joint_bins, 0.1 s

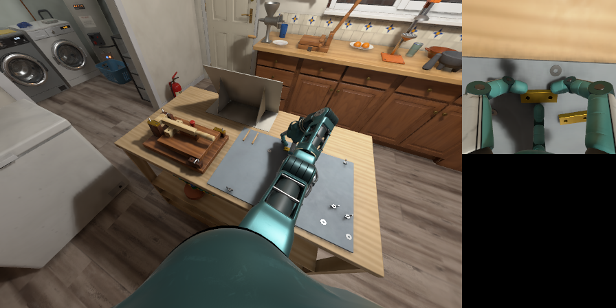R joints 40 63 41 37 -89 112, 586 -337 12, 0 0 -100, -85 -53 0, 42, tips 0 -29 136, 25 15 136, -25 15 136. Torso joints 567. Base. Head -4 51. Camera 106 -6 596, 63 -4 -78, -7 -100 0

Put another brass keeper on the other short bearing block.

128 128 127 128 128 127 72 128 128 128 128 128 128 128 128 128 128 128 128 128 128 128
